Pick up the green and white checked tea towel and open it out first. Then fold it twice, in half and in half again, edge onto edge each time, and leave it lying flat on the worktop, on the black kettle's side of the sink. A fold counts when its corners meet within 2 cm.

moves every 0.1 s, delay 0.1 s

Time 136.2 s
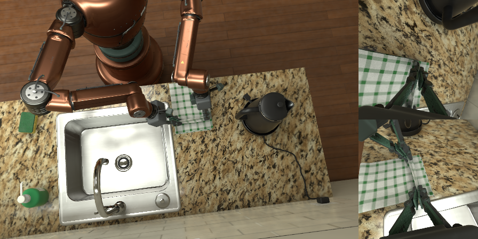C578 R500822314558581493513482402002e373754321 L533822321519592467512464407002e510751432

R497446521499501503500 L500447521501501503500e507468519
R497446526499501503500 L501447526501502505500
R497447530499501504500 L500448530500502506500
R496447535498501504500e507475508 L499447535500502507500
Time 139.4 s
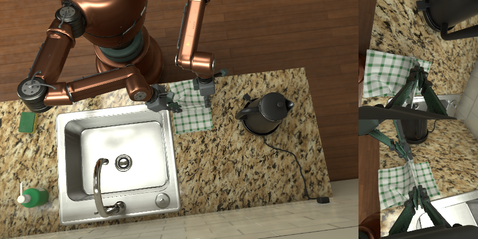C578 R500809325556583493513483402002e374749323 L533809331515594468513467407002e516741442

R500527483e499511497 L504527484
R500522486 L504523488
R500517489 L504519492
R500511493500500500500 L503512495
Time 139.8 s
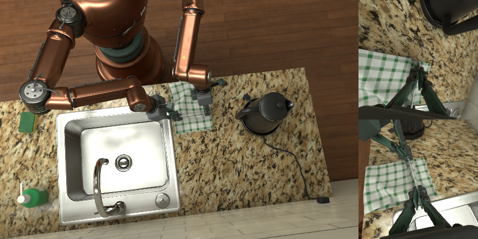C578 R501819318558581493512483402002e373753322 L533819325518593469513466407002e512748435

hold
R499501499
hold
hold
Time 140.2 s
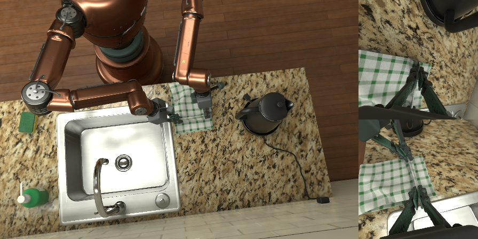C578 R501822316558581493513483402002e374754321 L534822323519593469513466407002e511751433

hold
R498499496 L502499500
R498498492500500500500 L502499498500500499500
R497498488 L501499496
R497498488 L501499495
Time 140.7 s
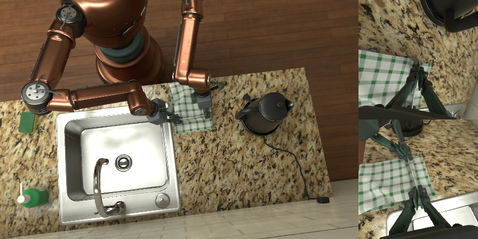C578 R501822315558581493513483402002e374754321 L533822323519593468513466407002e511752433

R497499491 L502499497
R498498495
hold
hold
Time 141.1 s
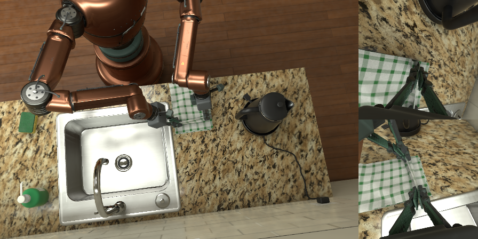C578 R500822312558581494513483402002e373755321 L533822321519593468512466407002e509753431

hold
R499497500500500500528 L503498502499499499528
R499495499 L504497501
L503496501
hold
